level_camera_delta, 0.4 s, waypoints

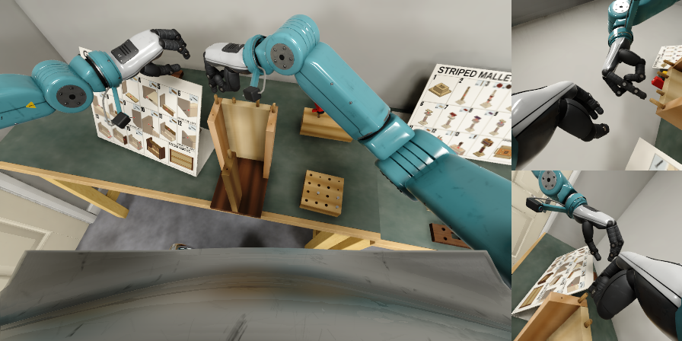R -93 365 409, -32 94 12, -75 -33 57, 0, tips 21 45 80, 17 48 125, 6 44 74. L -171 324 450, 42 65 64, -62 72 -33, 21, tips 15 -29 124, 21 -65 126, 4 -65 126. Base. Head 0 62. Camera 1479, 0 88 47, 100 0 0

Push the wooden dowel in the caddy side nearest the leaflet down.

R500508498t500500500i500500500m500500500 L500500500500500500501t500500500i500500500m500500500 B500500500
